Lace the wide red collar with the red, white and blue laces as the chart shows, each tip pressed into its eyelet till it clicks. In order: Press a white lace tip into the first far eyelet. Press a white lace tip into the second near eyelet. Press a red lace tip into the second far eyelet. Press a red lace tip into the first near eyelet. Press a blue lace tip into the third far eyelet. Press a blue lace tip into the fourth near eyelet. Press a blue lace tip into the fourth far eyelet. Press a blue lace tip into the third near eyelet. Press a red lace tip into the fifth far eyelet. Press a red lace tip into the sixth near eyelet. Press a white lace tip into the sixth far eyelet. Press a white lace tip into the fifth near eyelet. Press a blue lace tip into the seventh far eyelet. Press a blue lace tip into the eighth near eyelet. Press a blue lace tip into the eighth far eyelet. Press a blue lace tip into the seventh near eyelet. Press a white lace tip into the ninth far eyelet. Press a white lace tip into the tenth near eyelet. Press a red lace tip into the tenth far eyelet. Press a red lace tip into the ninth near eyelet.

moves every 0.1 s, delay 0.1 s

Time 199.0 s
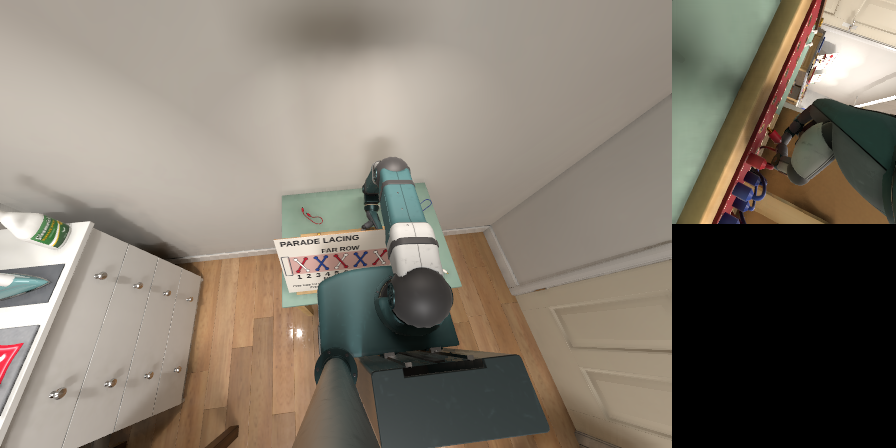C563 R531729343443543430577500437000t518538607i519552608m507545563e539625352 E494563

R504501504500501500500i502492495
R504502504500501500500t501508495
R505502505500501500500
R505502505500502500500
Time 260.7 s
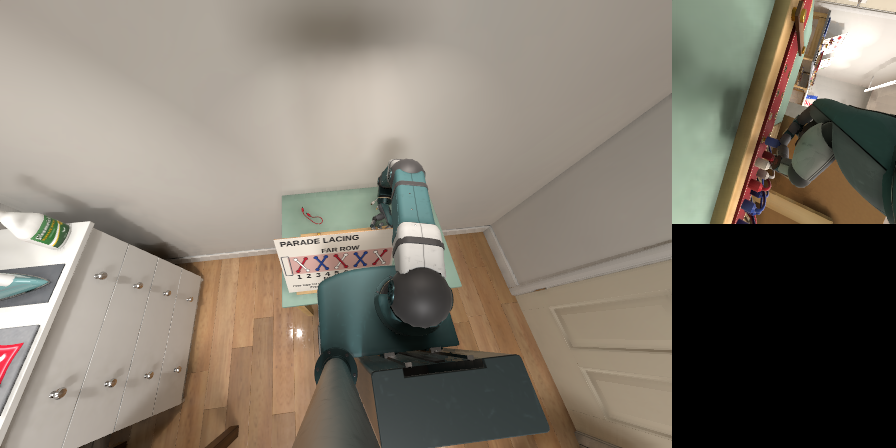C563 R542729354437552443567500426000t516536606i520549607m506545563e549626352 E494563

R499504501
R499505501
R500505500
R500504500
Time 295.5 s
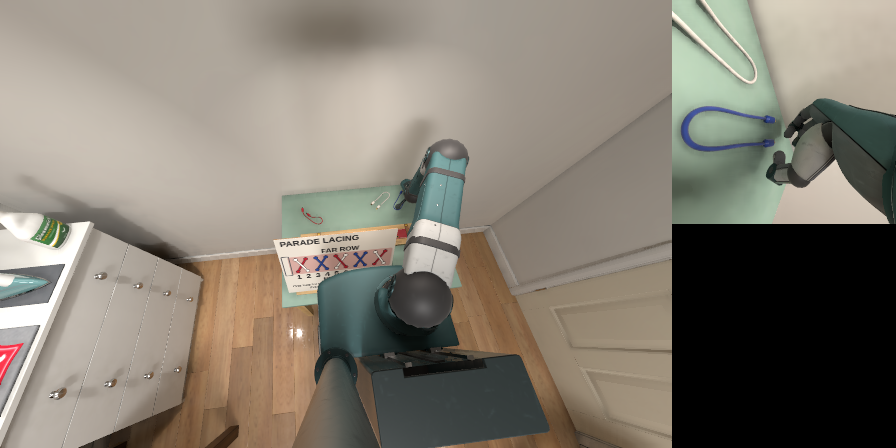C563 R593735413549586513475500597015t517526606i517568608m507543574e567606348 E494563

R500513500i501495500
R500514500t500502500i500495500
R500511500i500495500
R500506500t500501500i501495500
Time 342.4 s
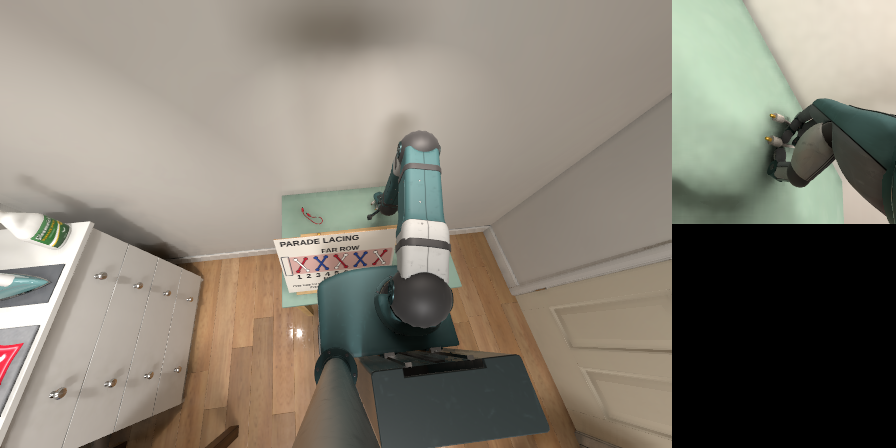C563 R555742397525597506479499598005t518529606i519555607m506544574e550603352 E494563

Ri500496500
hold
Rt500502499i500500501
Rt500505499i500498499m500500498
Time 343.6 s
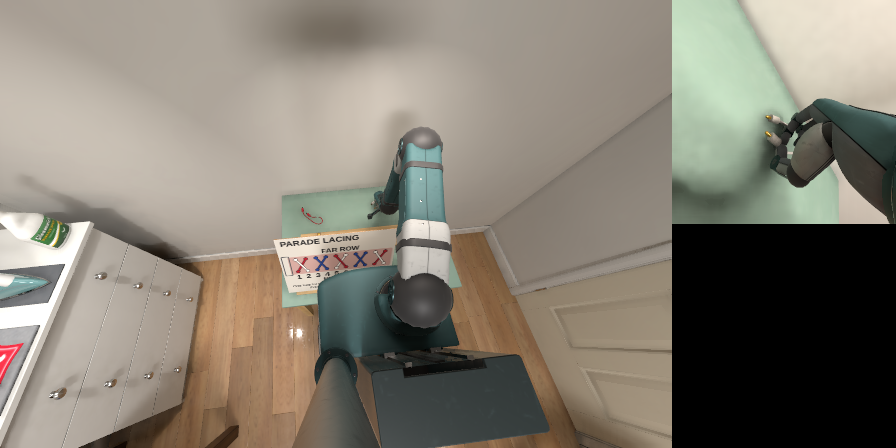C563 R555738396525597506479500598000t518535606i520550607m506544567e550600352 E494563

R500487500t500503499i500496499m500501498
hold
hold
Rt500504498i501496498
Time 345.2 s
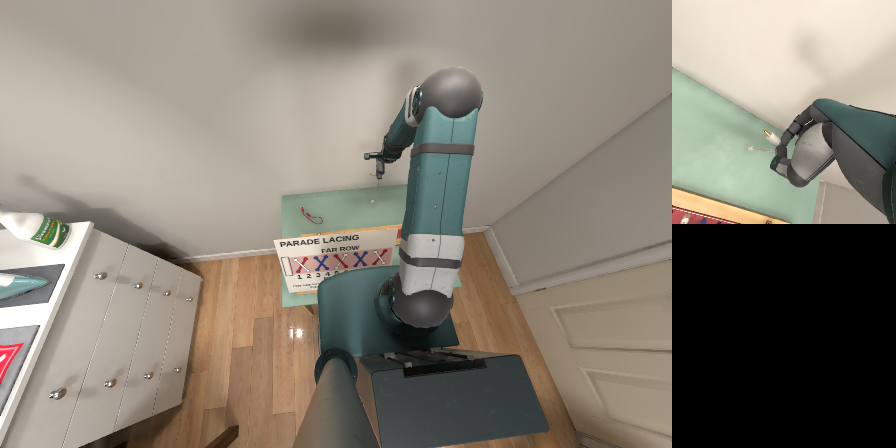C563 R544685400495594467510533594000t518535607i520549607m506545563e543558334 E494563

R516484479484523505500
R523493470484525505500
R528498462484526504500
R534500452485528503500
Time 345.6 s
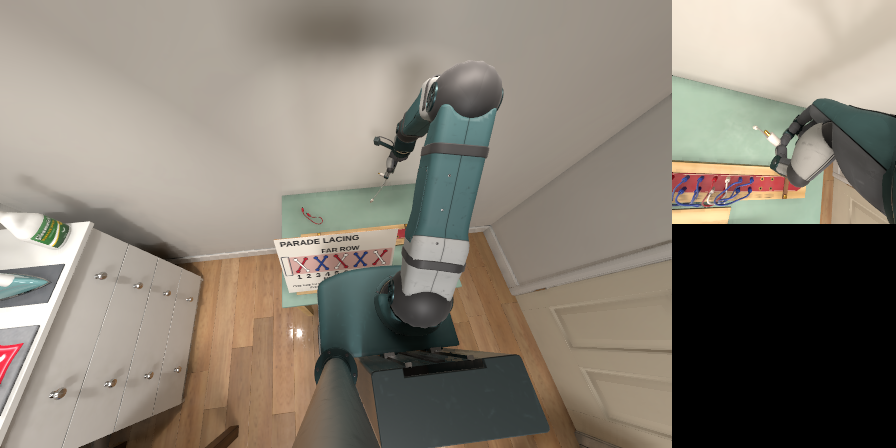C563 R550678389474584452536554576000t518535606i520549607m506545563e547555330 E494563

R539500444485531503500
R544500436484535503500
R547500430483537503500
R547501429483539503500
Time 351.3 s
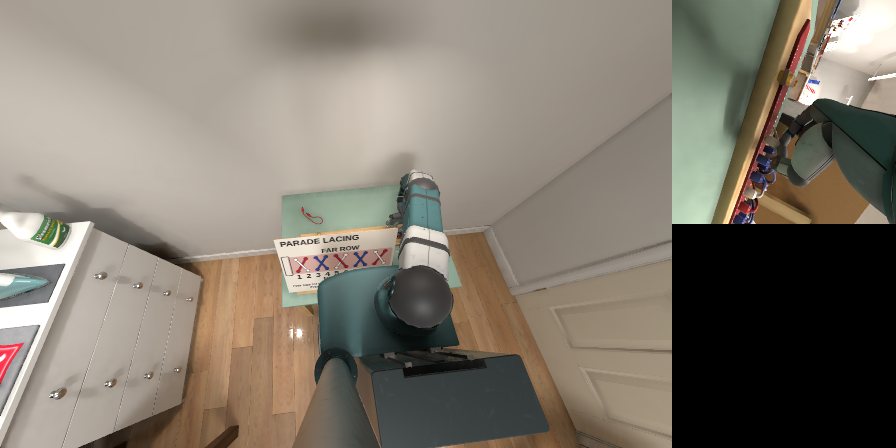C563 R559729357425543451555500416000t518536607i519549608m506545563e563639346 E494563

R500505500
hold
R500504500
hold
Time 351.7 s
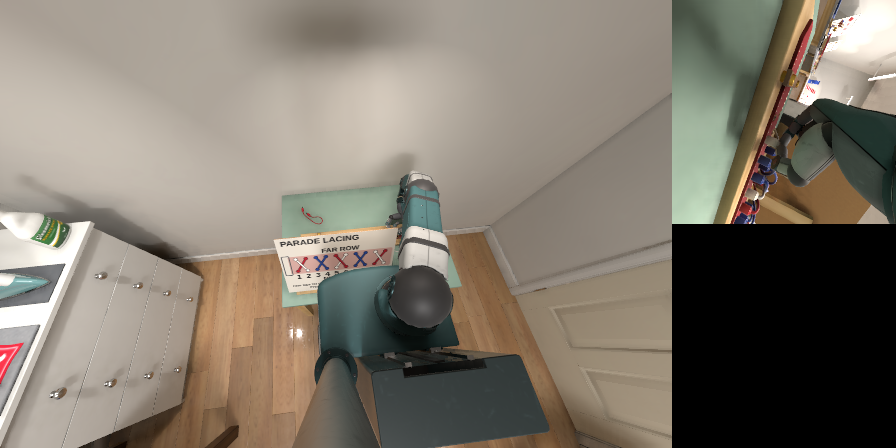C563 R559730357425544451555500416000t517536607i519549608m506545563e563640345 E494563

hold
Rt501507496i502494495
R500502500t500502498i500502498m500500502
R500501500t500497500i499511500m500499507
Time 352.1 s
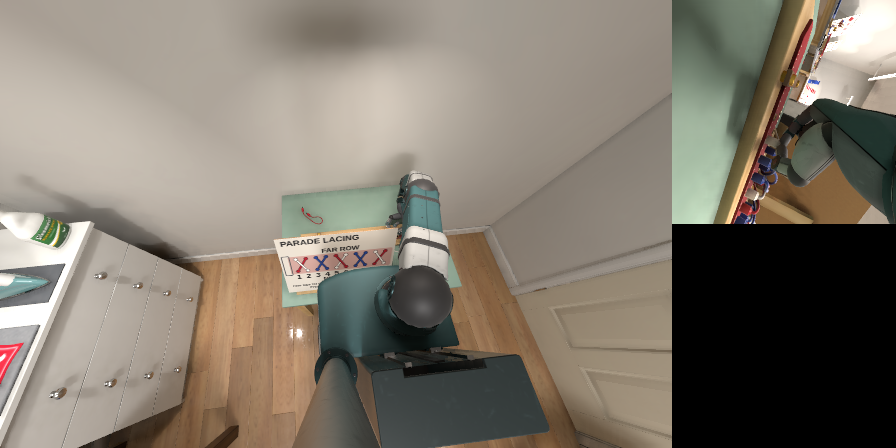C563 R559730357425544451555500416000t517536607i519550607m506545563e563640345 E494563

R501499501t500494501i498513501
R502494501t501494502i498513501
R504487502500501500500t501495500i499506500m500500502
R506480503t500499499m500500502
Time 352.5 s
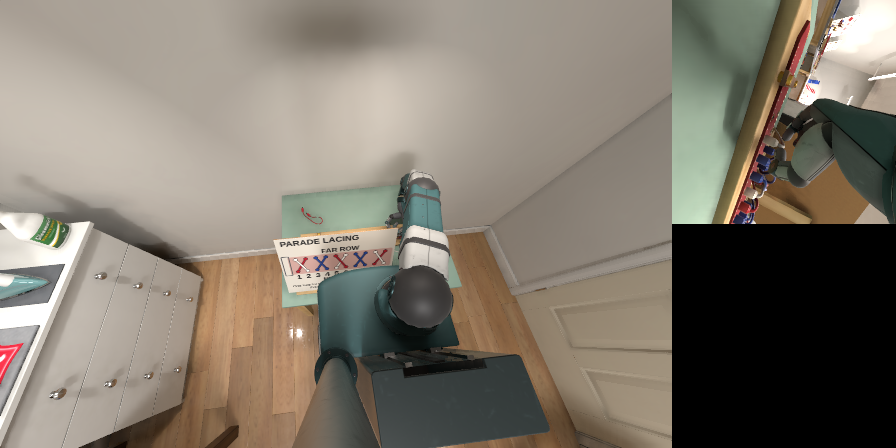C563 R559728357424544451555500416008t517530607i518563608m506543570e563639345 E494563

R507476502500503498500i500499500m500500504
R510484492501507488500m500500502
R512493480503513478500m500500502
R512498474504517471500m500500501
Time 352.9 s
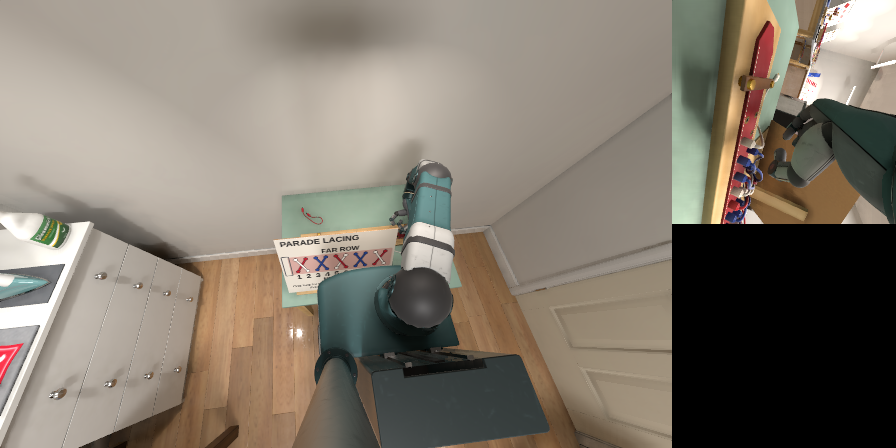C563 R563722355426553458547496412008t517530606i518564608m506543573e567626347 E494563

R511499474505519469500
R511500475505521469500
R511501476504522470500
R511502476504523472500
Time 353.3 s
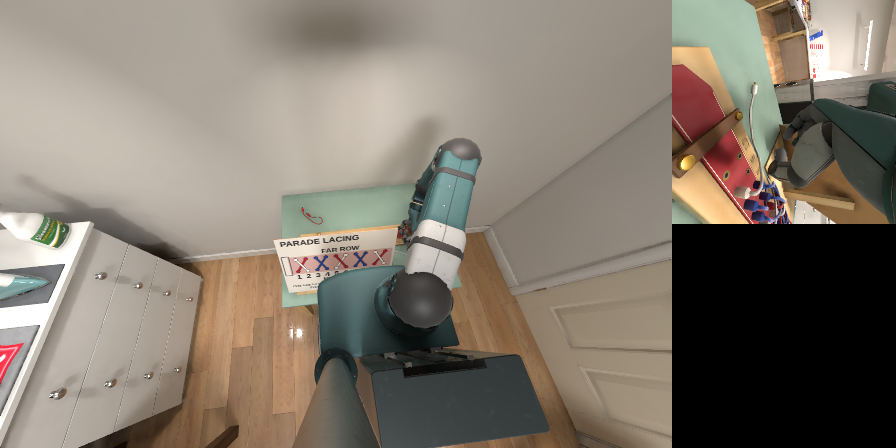C563 R570723345448583481516488402008t517530606i518563608m506543574e573603346 E494563

R510503477504524473500
R509506480503524475500
R507510484503522479500
R505511488502516485500
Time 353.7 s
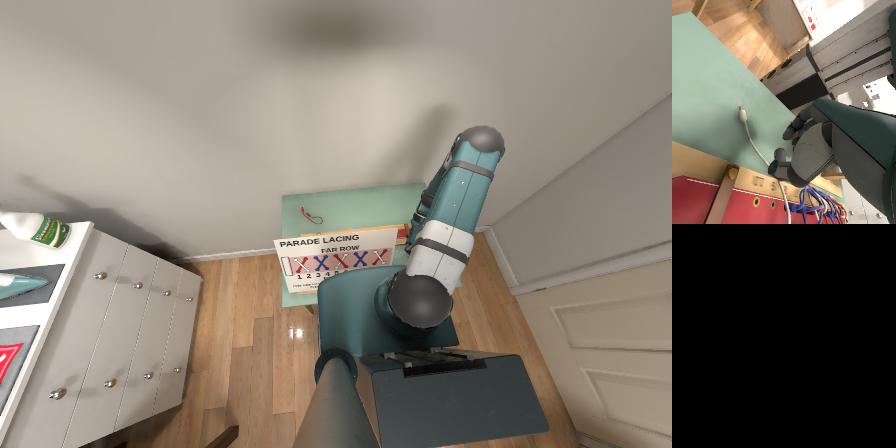C563 R575725336479598499478494403008t517530606i518563608m506543574e577591342 E494563

R503509492501510491500
R502505496501505496500
hold
hold
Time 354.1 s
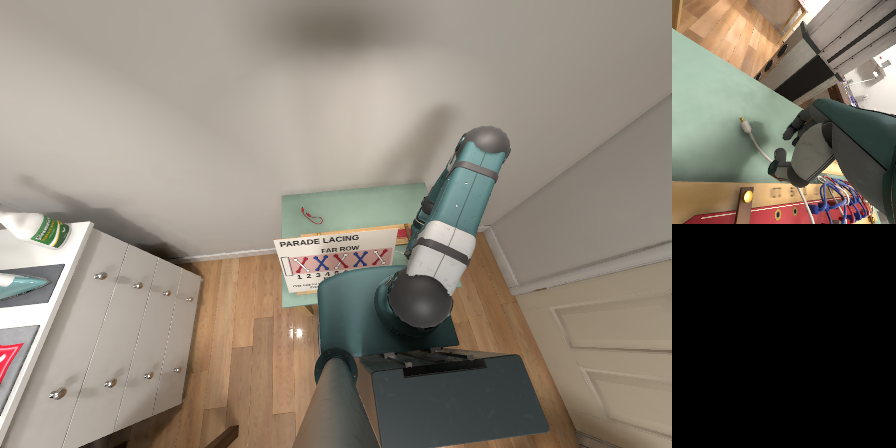C563 R577729333491599504465500406008t517530606i518563608m506543574e578590341 E494563

R499500500
hold
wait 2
R499500500
hold
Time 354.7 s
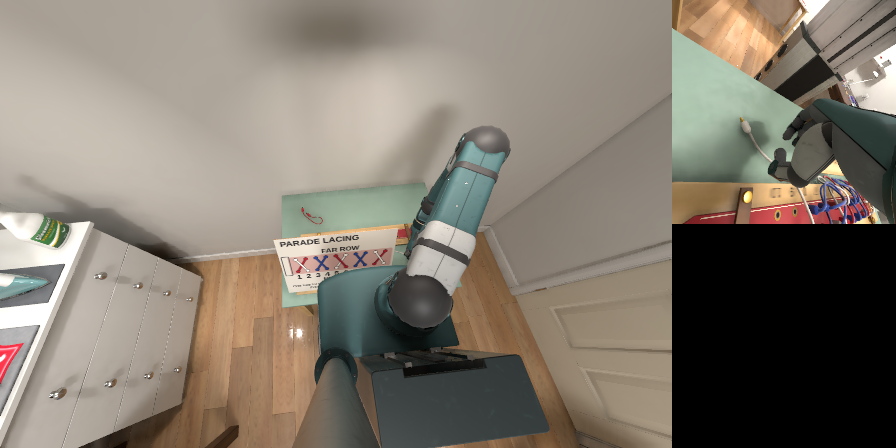C563 R577729333491599503465500406008t517530606i518563608m506543574e578590341 E494563

hold
hold
R507508494500504500500t500498500i500502500
R514515488500507500500
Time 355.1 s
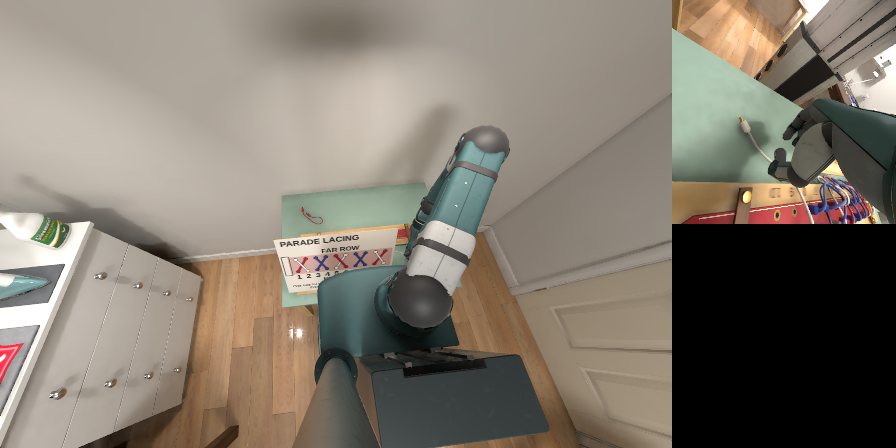C563 R577729333491600503465500406008t517530606i518563608m506543574e578590341 E494563

R517518486500508500500
R514515489500507500500
R507509494
R502503498
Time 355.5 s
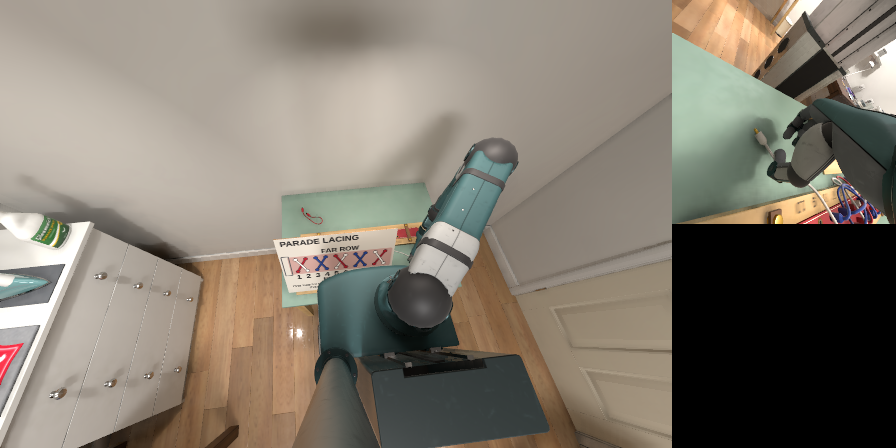C563 R583735328491599504456500410011t517528606i518565608m506543574e586596337 E494563

hold
hold
hold
R500504500t500505500i500495500
R500509500
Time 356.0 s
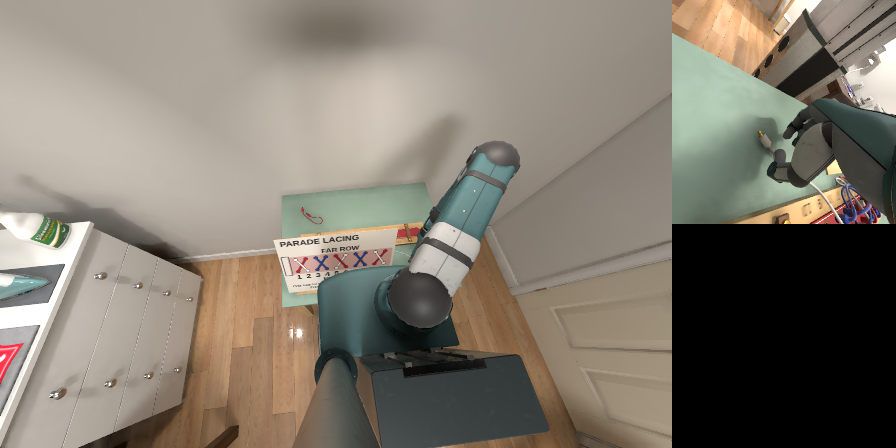C563 R584736328491599504455500411011t517528606i518565608m506543574e587597337 E494563

R500513500i500495500
R500514500i501495500
R500511500t500501500i501495500
R499506500t500501500i501495500
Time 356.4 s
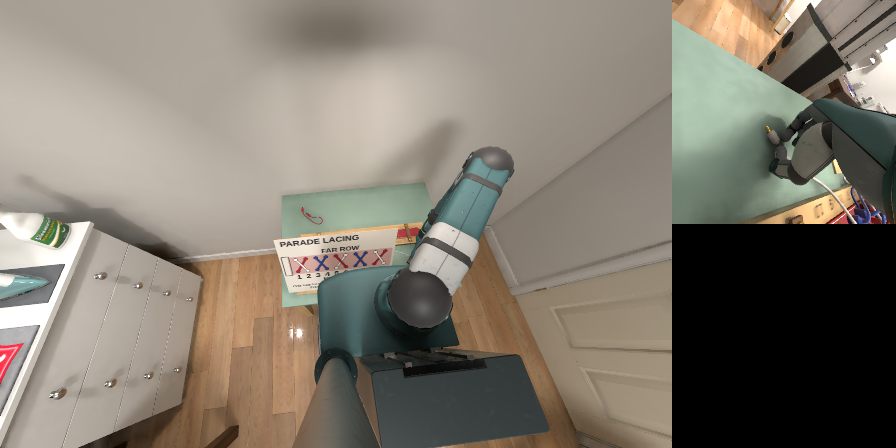C563 R584741328491599504455500411003t517533606i518559608m506543574e587602338 E494563

R500502500t500503500i500495500
Rt500503500i500495500
Rt500503500i500496500
Rt500503500i500496500
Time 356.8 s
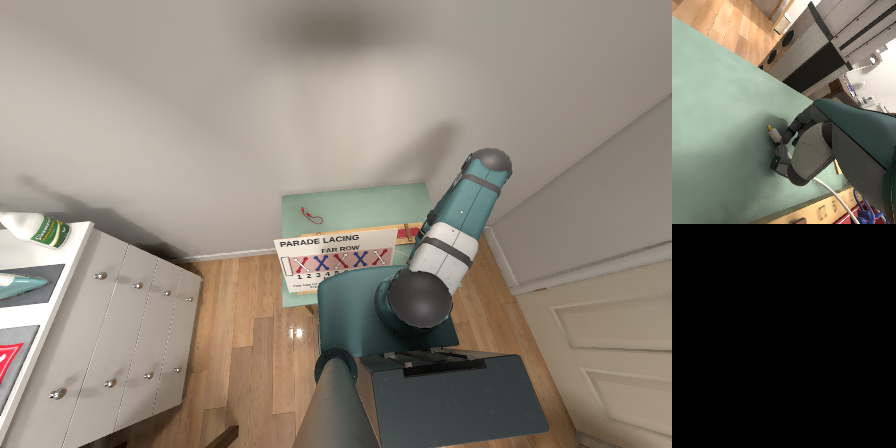C563 R583742328491599504455500411000t517536606i519554608m506543574e587603338 E494563

Rt500503500i500496500
Rt500504500
Rt500505500i501495499
Rt500501499i500499500
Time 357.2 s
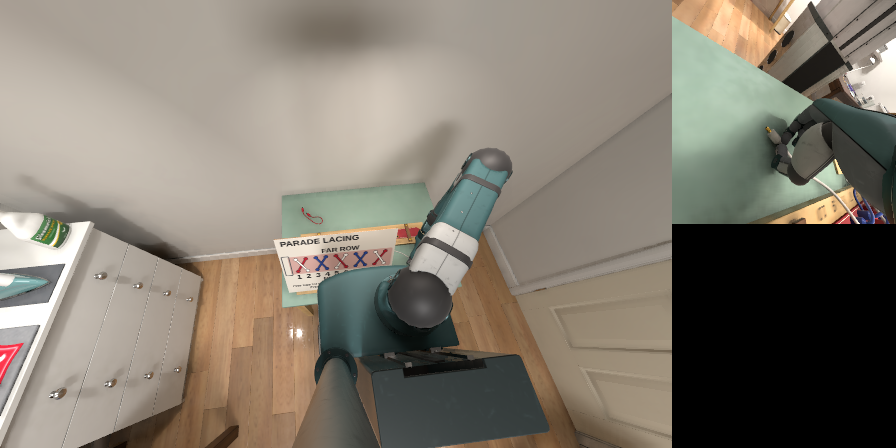C563 R583742328491600504455500411000t517537607i519552608m506543574e587603338 E494563

Rt501503498i501496498
Rt501506496i501494496m500500497
R501500501t501509495i502492495
R501497501m500500497
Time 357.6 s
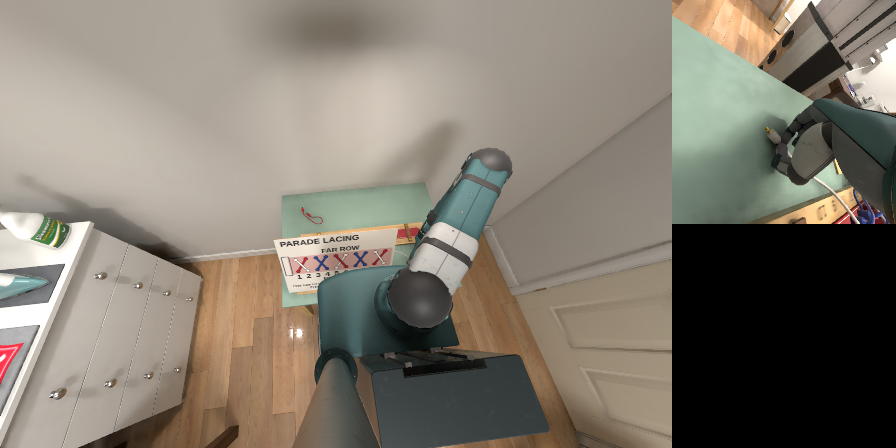C563 R583742328491600504455500411000t518538607i519552608m506543572e587603338 E494563

R500492500m500500497
R500486500t499506497i497495497m500500497
R500482499t498504498i495498499m500500497
R500481500i496497499m500500497
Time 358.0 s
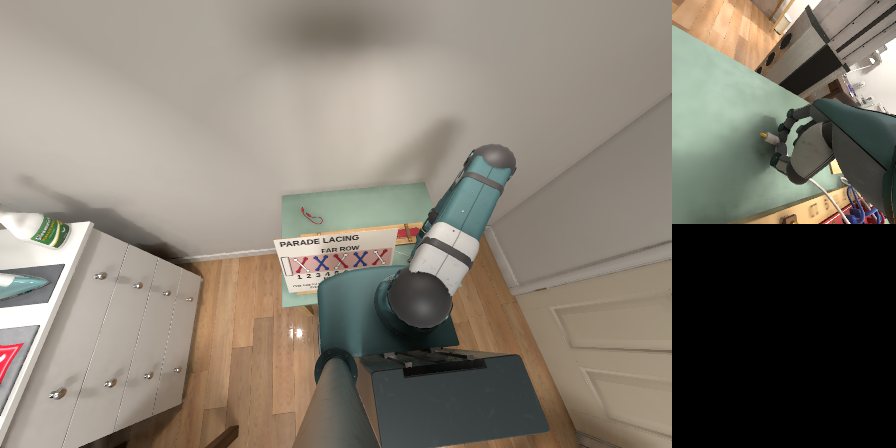C563 R583738328491600504455500411000t519538607i522552608m506543569e587600337 E494563

R500488500i500496498m500500497
R500495500m500501498
hold
hold
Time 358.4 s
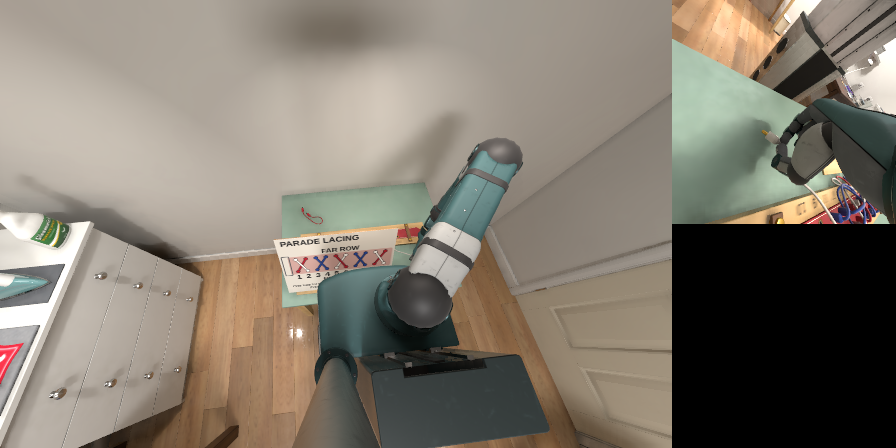C563 R583734328491600504455500411000t518538607i519552608m506544565e587595337 E494563

hold
Rm500500499
R500498501t500505497i500495497
R497488505500496502500
R493474509500491505500i501495497m500501499
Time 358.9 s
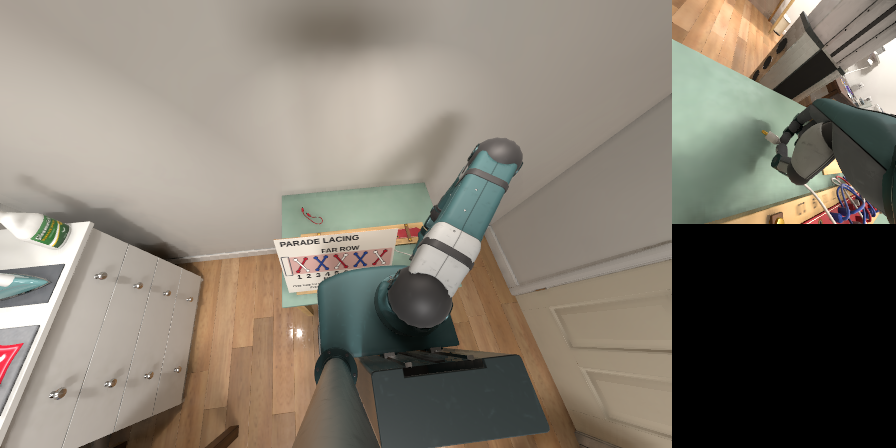C563 R583733328491600504455500411000t518538607i519552608m506544565e586595337 E494563

R488459515499485510500m500501499
R483449519498480514500t500506497
R475448524497475516500i501494497m500500499
R468453527497472518500t501507496i501493496
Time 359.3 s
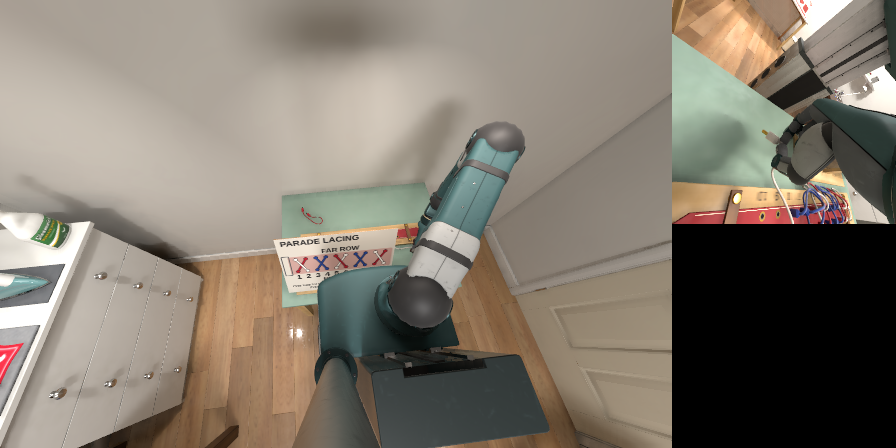C563 R578718334478598500474494404000t518538607i519552608m506545564e579583338 E494563

R462458529496471518500t501508496
R459464527496471519500
R460481518495473519500
R463502506494475520500
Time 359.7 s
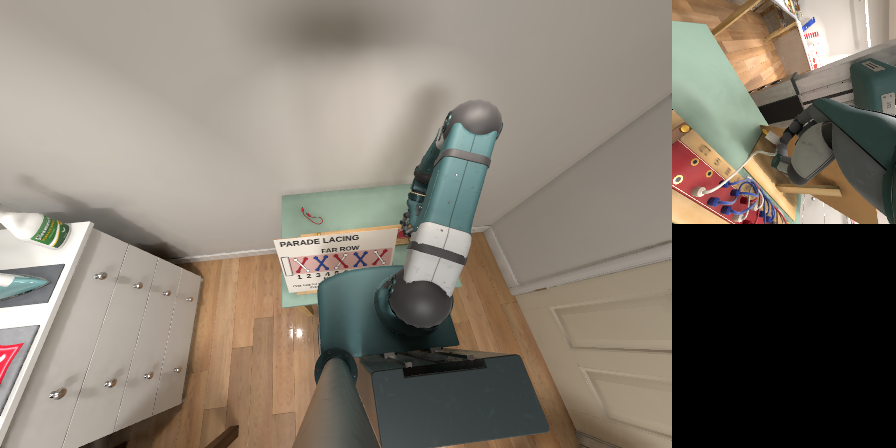C563 R562699345458589482517488402000t518538607i519552608m506545563e563576341 E494563

R472529491494480520500
R486546481494486520500
R511549484495496521500
R534541496495504520500
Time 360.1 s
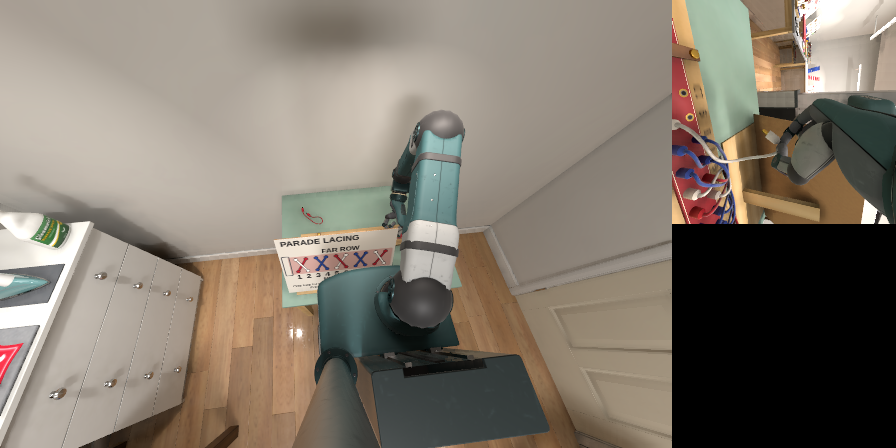C563 R549707342443572460548490413000t518538607i519552608m506545563e555590349 E494563

R542531512496506519500
R537523524498503517500
R522518524499501511500
R510516517500499506500
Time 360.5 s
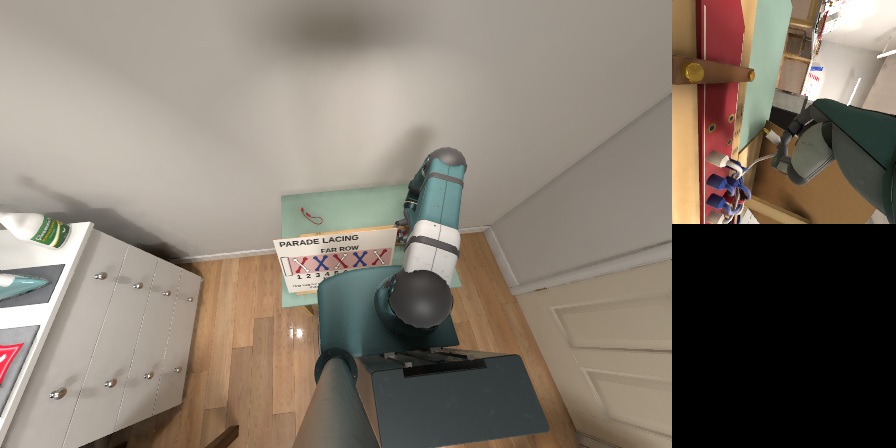C563 R562721345424551460546498411000t518538607i519552608m506545563e570616347 E494563

R504510509
hold
hold
hold
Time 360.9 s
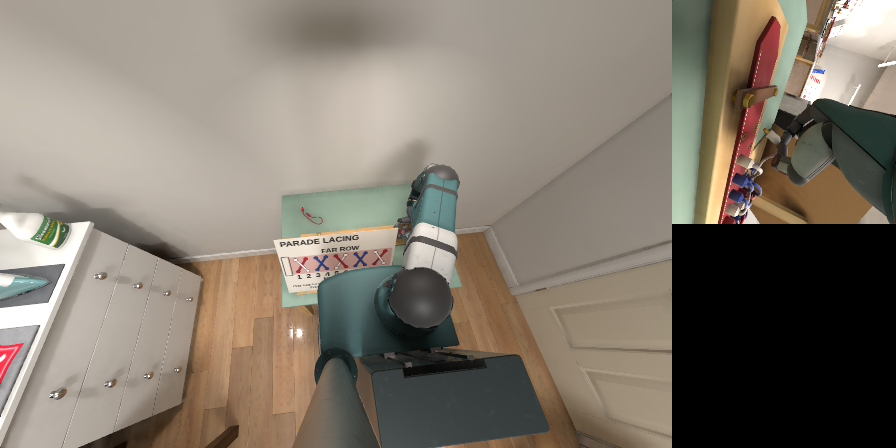C563 R565725350421546459546500411000t518538607i519552608m506545563e571626346 E494563

hold
hold
R500500500500500500500
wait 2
R499501500
R497504500500499500500
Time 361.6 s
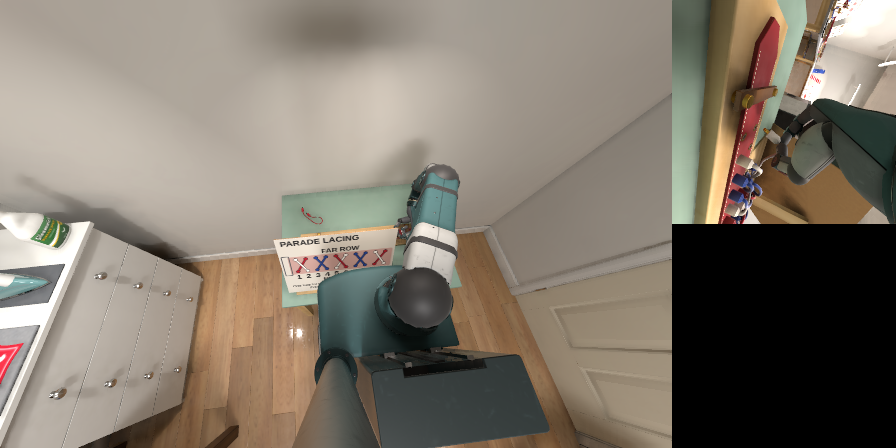C563 R565725350422547459546500411000t518538607i519552608m506545563e571626346 E494563

R497506500
R499507500
R500506500
R500504499
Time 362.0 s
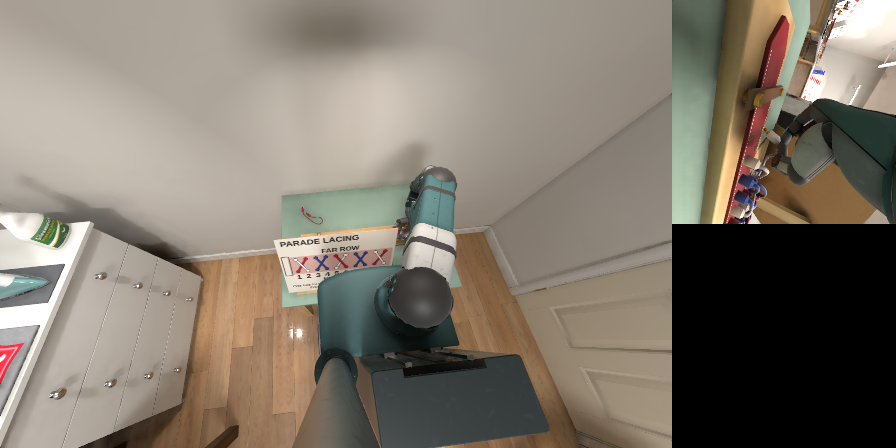C563 R564727350422547458547500412000t518538607i519552608m506545563e570628346 E494563

R500503500
R500502500
Rt500507496
R501501501t501508496
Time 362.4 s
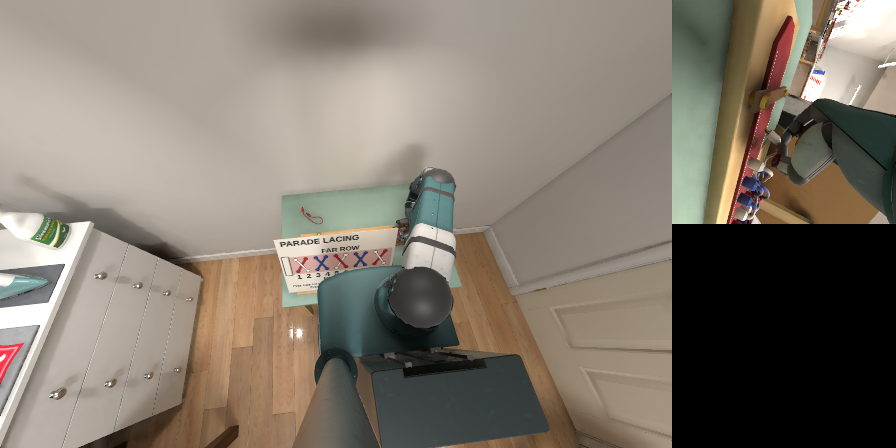C563 R564728350422547458547500412000t518538607i519552608m506545563e570630346 E494563

R503501501500501500500
R505501502i502492495
R506501502500501500500
R506501502500501500500
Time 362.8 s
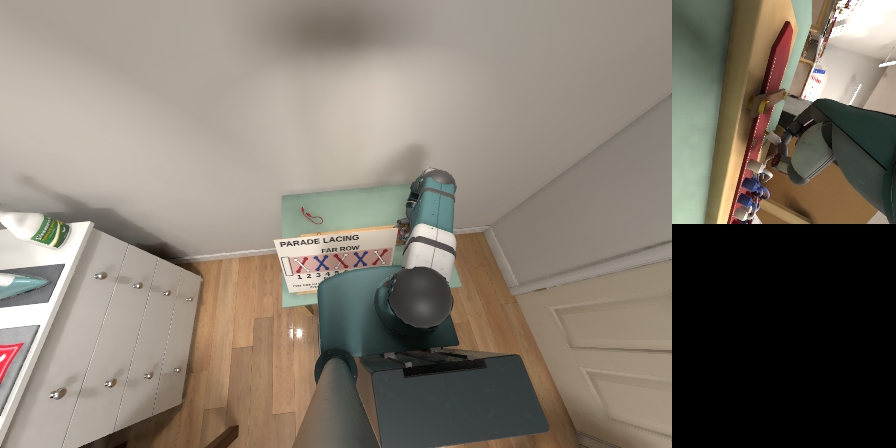C563 R565728351421547459546500411000t518538607i519552608m506545563e571630345 E494563

R506502502500501500500
R505502502500501500500
hold
R501502500
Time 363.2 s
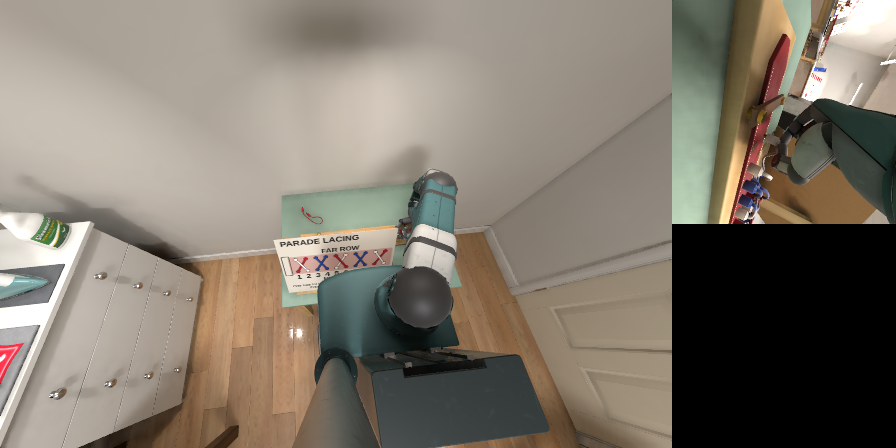C563 R567728351421547461545500411000t518538607i519552608m506545563e572632344 E494563

R500503500
R499504500
R499505499
R500505498t501508496
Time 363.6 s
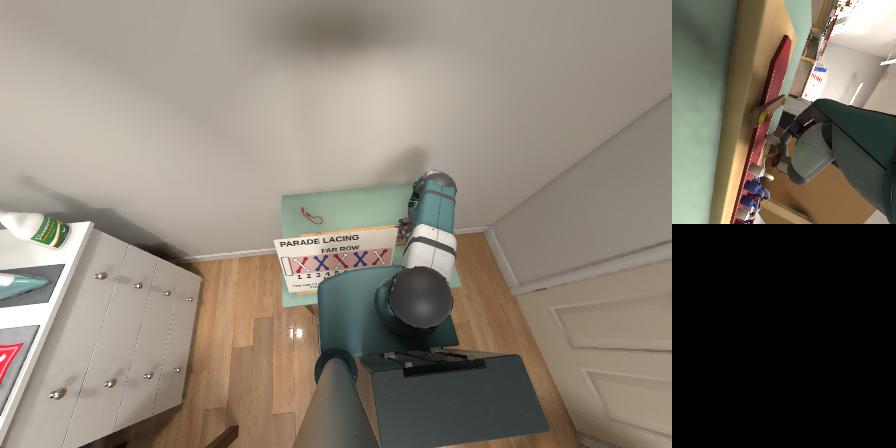C563 R567729351421547460545500411000t518538607i519552608m506545563e572632344 E494563

R500505499
hold
R499504500
hold
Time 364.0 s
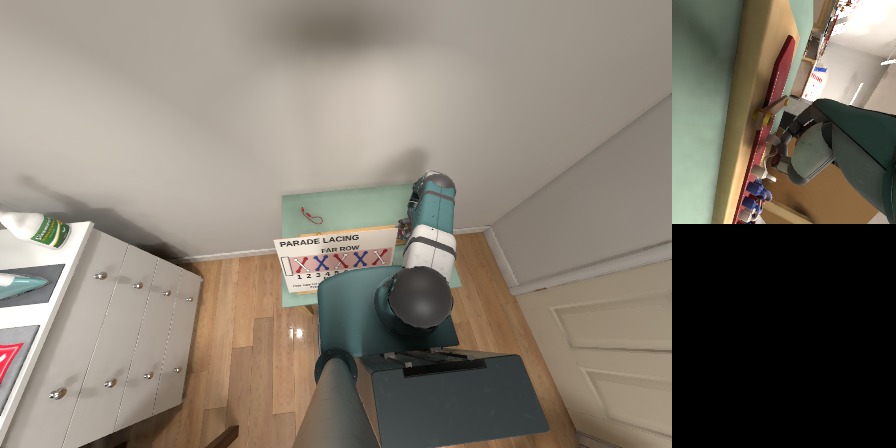C563 R567730351421547461545500411000t518538607i519552608m506545563e572633344 E494563

hold
hold
R500502499t500506496i501494496m500500501
R500501499t500501499i500501498m500500502
R500500499t500494501i499508499m500500506
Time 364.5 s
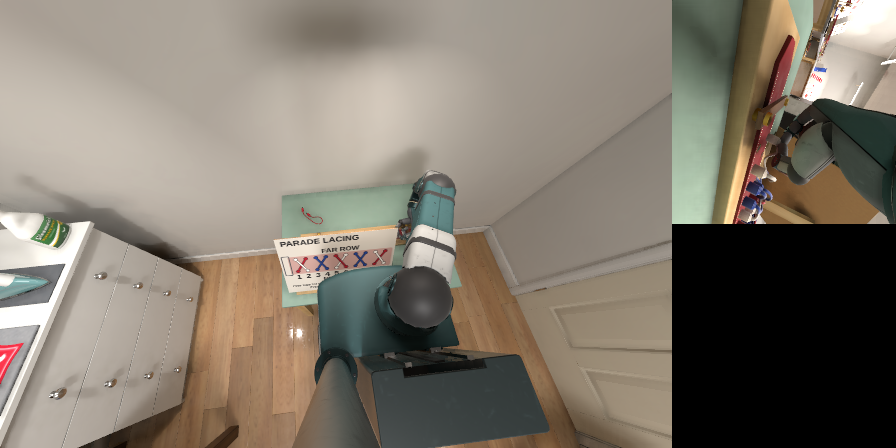C563 R567730351421547461545500411000t518538606i519552608m506545563e572633344 E494563

R500498500t500492501i499511500m500499506
R502494501t500491501i499510501m500499505
R504488502500501500500t500495500i499505501m500500503
R506480503t500499499m500500505
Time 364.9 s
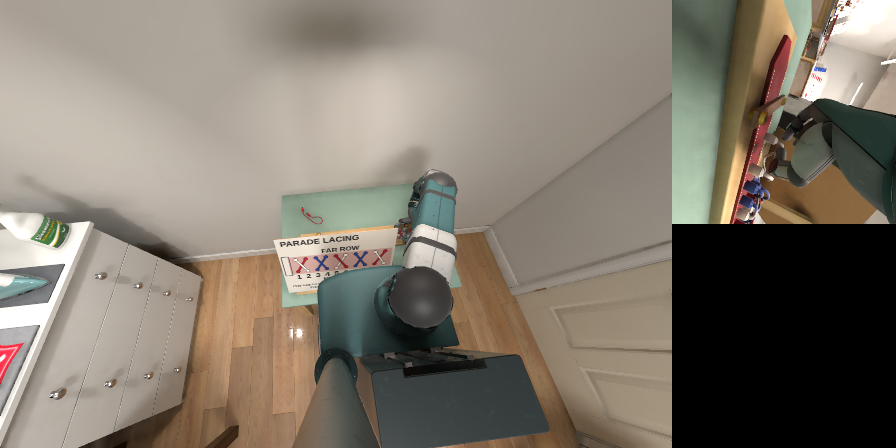C563 R568728351421547461544500410008t518531607i518563608m507544570e572632344 E494563

R504477504501500501500
R488484509507493504500t500501500
R470495513514485508500
R462501514520479512500
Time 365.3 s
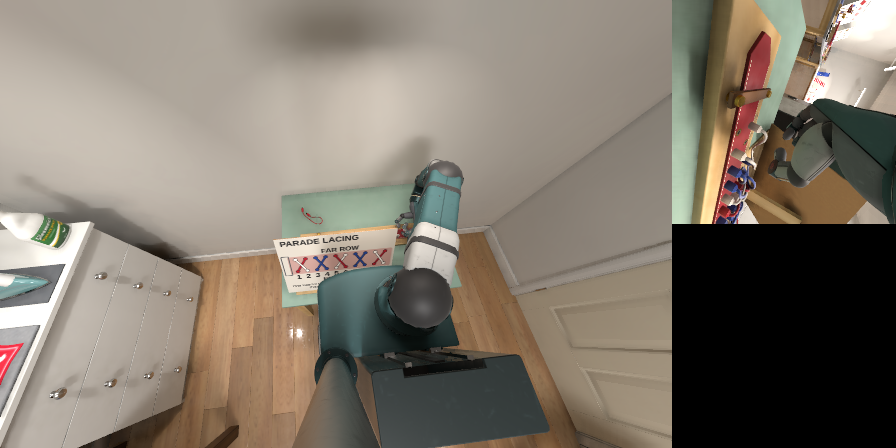C563 R565721354421547460549508413008t518531606i518564608m507544574e571623346 E494563

R464503513524477515500
R468502512524476516500
R469502512524475515500
R469502512523474515500
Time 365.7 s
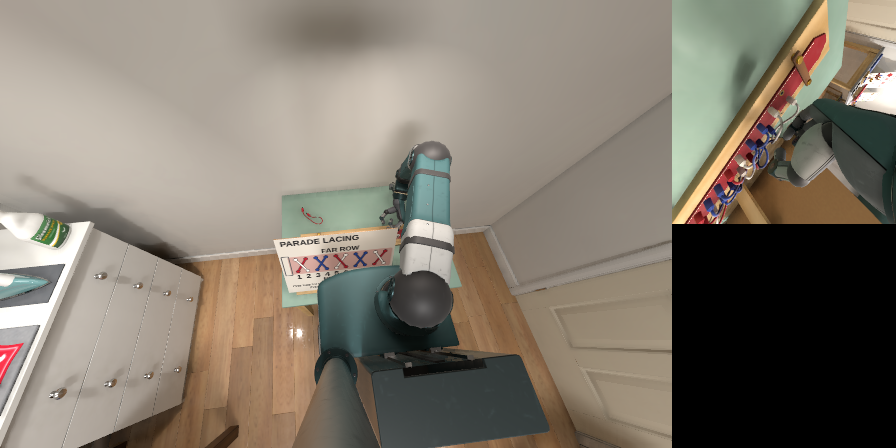C563 R550722359427545448569546443008t518531606i518564608m507544574e559610351 E494563

R469502512522473514500
R470503512521472513500
R470502513520471513500
R470502513519470512500
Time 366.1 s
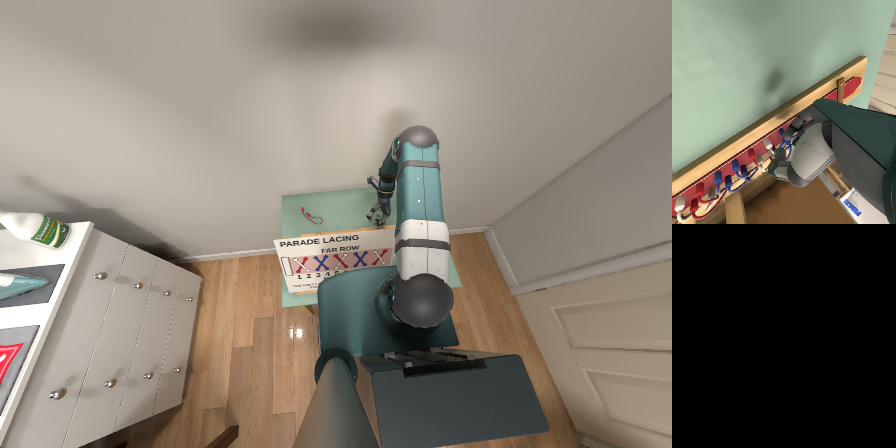C563 R538723364442550436570571491008t518531606i518564608m507544574e547599352 E494563

R470502512519469511500
R470502512519469510500
R470502512518469509500
R470502512518468508500
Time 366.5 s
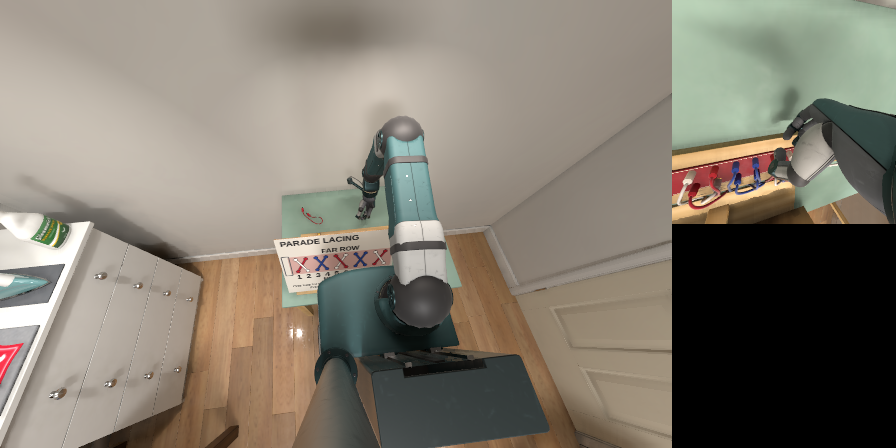C563 R525725369464561429550576540008t518531606i518564608m507544574e536592351 E494563

R470502512518468507500
R470502513518468506500
R470502512518468505500
R469502512518467504500
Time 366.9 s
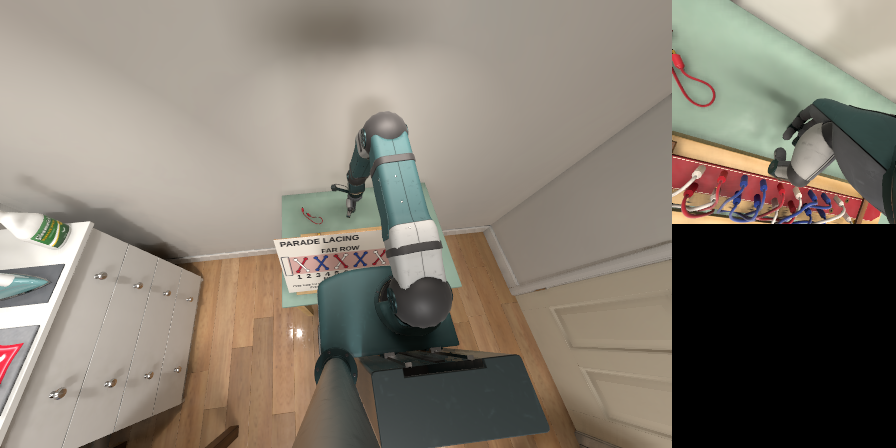C563 R513726374490576436515565575008t518531606i518564608m507544574e526588349 E494563

R469501512518467503500
R468501512519468502500
R467502511519468501500
R466502511520468500500
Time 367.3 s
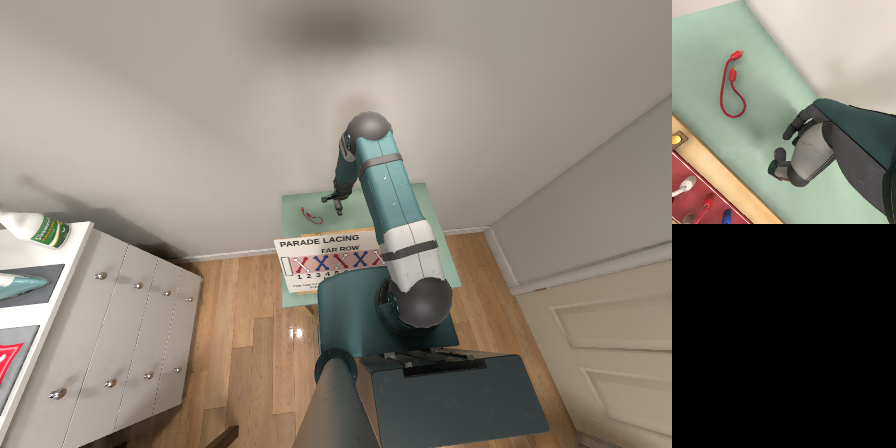C563 R501727380513591460473542586008t518531606i518564608m507544574e516586346 E494563

R466502511521469499500
R465502511522470498500
R465502510522470497500
R465502510523471496500
